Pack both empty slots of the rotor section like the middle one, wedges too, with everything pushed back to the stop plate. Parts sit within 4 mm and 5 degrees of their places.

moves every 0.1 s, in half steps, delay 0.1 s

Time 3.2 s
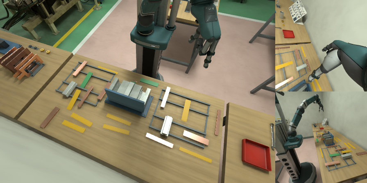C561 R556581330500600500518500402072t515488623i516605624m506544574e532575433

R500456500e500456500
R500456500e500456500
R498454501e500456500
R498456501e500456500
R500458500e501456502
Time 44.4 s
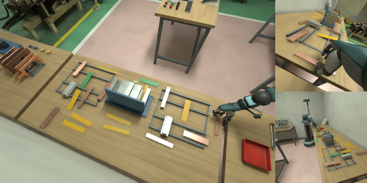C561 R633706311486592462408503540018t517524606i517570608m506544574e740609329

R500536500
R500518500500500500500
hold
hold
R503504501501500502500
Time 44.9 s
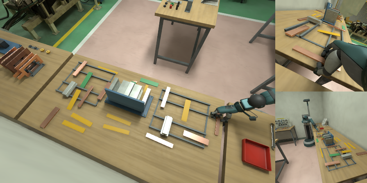C561 R633714311485591462409502541017t517524606i517569607m506544574e740615329

R503504501499500504500
R501504502i499500501
hold
Rt499500501
hold
Rt499505501i500495501
Rt500505500
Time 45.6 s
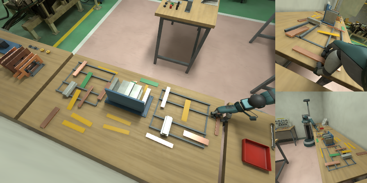C561 R633713311483591462409500541017t518524606i517569608m506544574e740614329

Ri501495500
Rt500503500i501494500
R502506499t499498500i501495500
Ri500495500
Rt499499500i500499500
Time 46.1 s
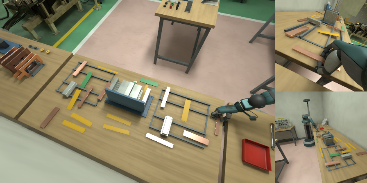C561 R633713311483591462409500541009t518528606i518561608m506544574e740614329

Rt500506498i501494497m500500498
Rt501513495i502489493m500500497
Rt501517493i503485491m500500497
R502502499t501515493m500500497
R500490500t501516492i503483490m500500497
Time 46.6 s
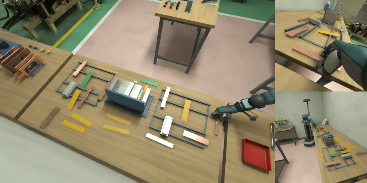C561 R633714311483591462409500541008t518530606i518561608m507544572e740614329

R500476500m500500497
R498460501i503482489m500500497
R500452500
R500452500m500500497
R500456500
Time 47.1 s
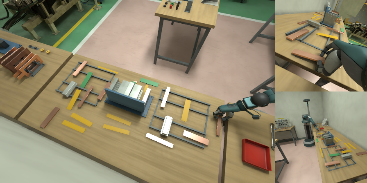C561 R633707311483591462409500541007t517531607i519561609m507544567e740608329

R502472499m500500497
hold
hold
Rt502515491m500501498
hold
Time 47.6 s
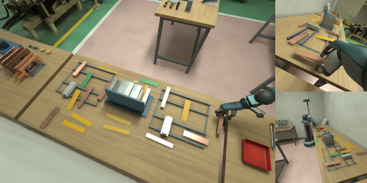C561 R633702311483591462409500541007t517531607i519561609m507544564e741604329

hold
hold
R502496499
hold
hold
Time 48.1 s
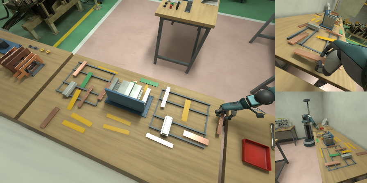C561 R633702311483591462409500541007t518531607i519561609m507545562e741603329

hold
R499480515498504501500
R499458534497508503500
R497438556497510505500
R499428566498512507500
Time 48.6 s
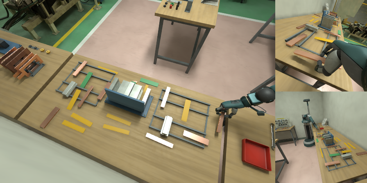C561 R633698314481590461410500543007t518531607i519561609m507545562e742600331

R499422572496514508500
R501420571496514508500
R501420573496514508500
R502424571498514507500
R502434563497512505500
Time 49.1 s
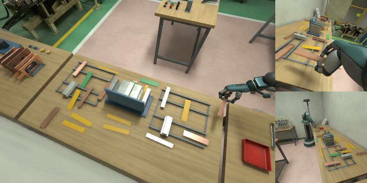C561 R633679332471588461416495553007t518531607i519561609m507545562e746585338

R503448547497508505500
R502470527499504503500
hold
R501498502500500500500
hold
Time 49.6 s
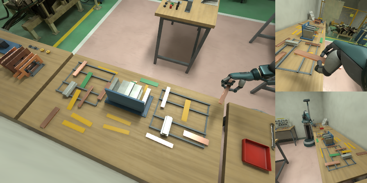C561 R633668342465586462419493559007t518531607i519561609m507545562e750578342

R501498502
B504500501
B512500503
B523500504
B532500505
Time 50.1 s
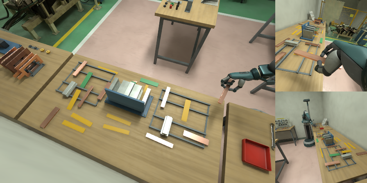C561 R632668343465586463419493559007t518531607i519561609m507545562e748578343

B541500507
B549500509
R500498500 B556501509
B562501510
B567501510
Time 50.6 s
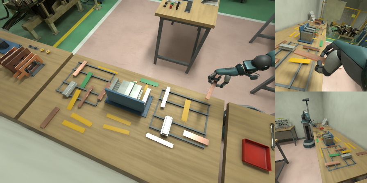C561 R614668351466586462418493557007t518531607i519561609m507545562e730578354

B570501510
B573501511
B574501511
B573501511
B572501511
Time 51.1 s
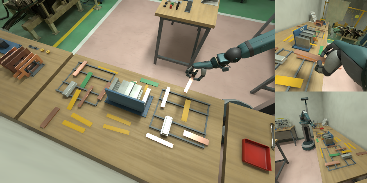C561 R583668363468586460416493553007t518531607i519561609m507545562e700578371

B569500510
B564500509
B559500510
B553500510
B545500508
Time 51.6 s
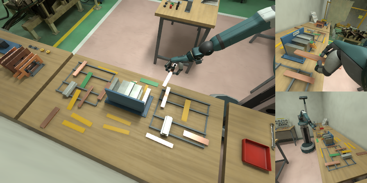C561 R554668374469586459414493550007t518531607i519561609m507545562e671578386

B536500506
B527500505
B517500503
B508500502
B503500505
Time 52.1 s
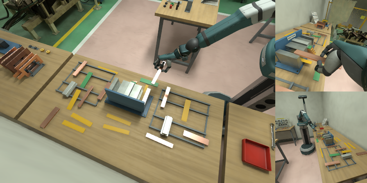C561 R539668379470586459413493549007t518531607i519561609m507545562e656578393

B503500515
B506500530
R499500498 B510500543
R501498496 B512501554
B514501564
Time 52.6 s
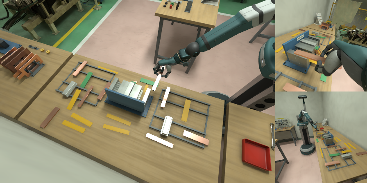C561 R538668365473586456409493542007t518531607i518561609m507545562e653578388

R501498497 B516501572
B517501576
B518501580
R502496499 B518502582
B518501580
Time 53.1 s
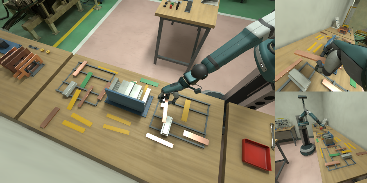C561 R544668316485586451402493518007t518531607i519561609m507545562e649579368

B517501576
B515501569
B514501563
B512501552
R501498502 B509501541
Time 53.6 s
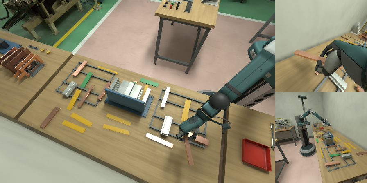C561 R562668270499586449401493491007t518531607i519561609m507545562e650578347

R499498503 B506501528
B503500514
R499498503
hold
hold
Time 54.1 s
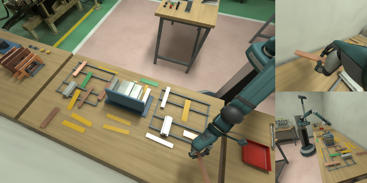C561 R571668256503586449402493483007t518531607i519561609m507545562e652579341

R502496499
hold
hold
R497498505
R483496518500504500500
R466496537500508500500
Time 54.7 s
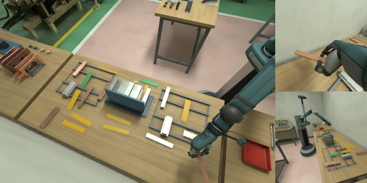C561 R570668257503586449402493483007t518531607i519561609m507545562e652578341

R449496557500510500500
R440496573501512502500
R434494581501514502500
R433494585500516500500
R436494587500516500500
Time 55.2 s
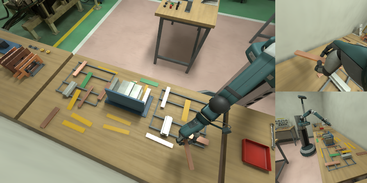C561 R557668271497586450401492492007t518531607i519561609m507545562e647578347

R439494588503514501500
R442494591503514501500
R442494593501514502500
R445494594501516502500
R449496595500514500500
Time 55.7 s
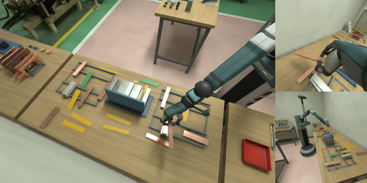C561 R542667294490587451400492505007t518531607i519561609m507545562e641578356

R452496596502514499500
R455494599503514501500
R457494600501514502500
R460494602500516500500
R462494601500516500500
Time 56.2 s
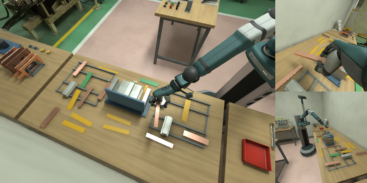C561 R529666318484587454402491518007t518531607i519561609m507545562e637578366

R464496602503514501500
R469496603503514501500
R473496604502514499500
R475504603500514500500
R480518597501514502500
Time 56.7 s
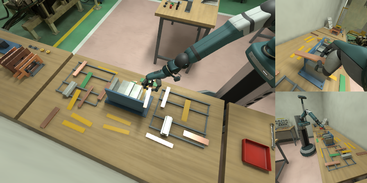C561 R521665344478588458405491531007t518531607i519561609m507545562e634578376

R486544578501510502500
R490560554500508500500
R496554531
R497532516
R501514508
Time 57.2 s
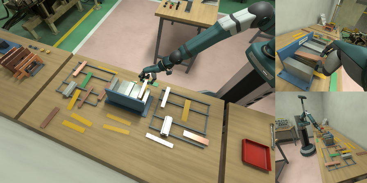C561 R517676361474588460408491539007t518531607i518561609m507545562e630584382

R502506506
R501502502500500500500
hold
hold
hold
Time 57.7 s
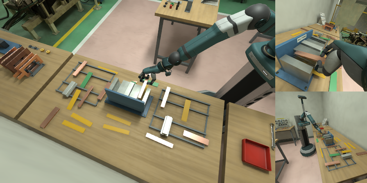C561 R517678362474588460408491539007t518531607i519561609m507545562e630585383

hold
hold
hold
R500498500
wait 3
R500494500502498499500
R500494500505496496500
R502512499
R502534499499500498500
R500546500496502501500
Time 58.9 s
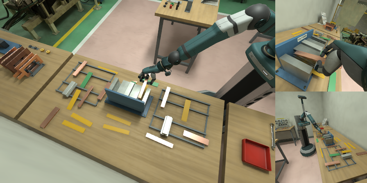C561 R517679362476589462408491537007t518531607i519561609m507545562e629586383

R500548500
R503548501496502501500
R502546499
R500532500496502501500
R502516499
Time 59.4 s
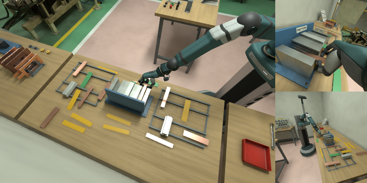C561 R517691362475588460408492539007t518531607i519561609m507545562e626594382

R503506501500500500500
R503502501502498499500
R502502499504496499500
R502502499504496499500
R502502499504496499500
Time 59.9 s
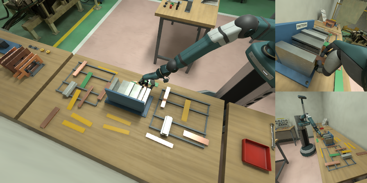C561 R517694362475589461408491539007t519531607i519561609m507545562e626596382

R501504502504496499500
R500508500502498499500
R500512500498502501500
R500514500496504501500
R501514502496504501500
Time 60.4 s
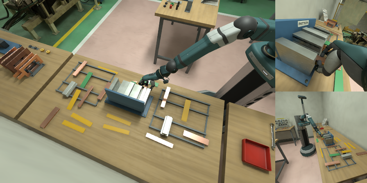C561 R517696362476589462407491537007t519531607i519561609m507545562e625598382

R501514502497504499500
R501514502498502494500
R499516503501502489500
R497516503502500487500
R496514501
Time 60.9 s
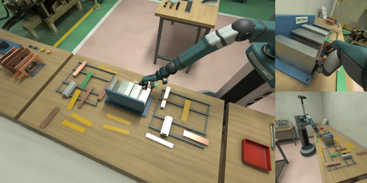C561 R517700362478589461408495539007t519531607i519561609m507545562e625601382

hold
hold
R500498500
hold
hold
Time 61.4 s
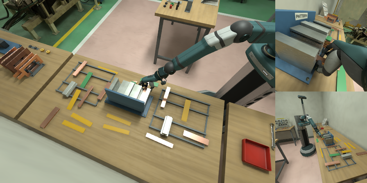C561 R517701362482590461408498539007t519531607i519561609m507545562e624602382

hold
R501500502t501514492i503484490
R499502503t500507497i501492496
Rt500499500i501500500
R499504503t500497500i500502500
R499504503t500495501i500505500
Rt499488501i499515499m500499504
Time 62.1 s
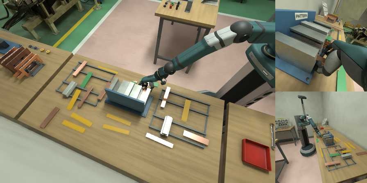C561 R517701362482590461408498539010t518529607i518562609m507545562e624603382

Rt497481504i497519501m500498507
Rt497488502i497514502m500499509
Rt498495500
Rm500501505
hold
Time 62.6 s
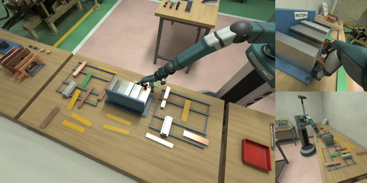C561 R517702362482590461408498539034t515513610i515581611m507543572e624603382

hold
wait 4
R501498502
R509498520500502500500
R520500546500506500500
R531500574500512500500
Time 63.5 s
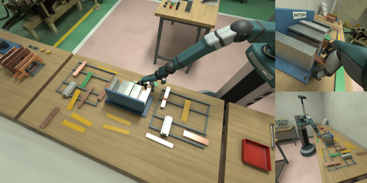C561 R518701365481590462408498540034t515513609i515581611m507544574e624602383

R538498589500514500500
R554500566500510500500
R569500524
R552500485499498498500
R518500465501494497500
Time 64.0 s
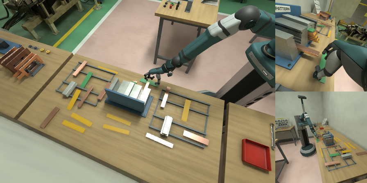C561 R531701379478590462412498547034t515513609i515581611m507544574e627591389

R494500462501492497500
R488496470
R491494478500498500500
R494494483500498500500i500499499
R496498487500498500500
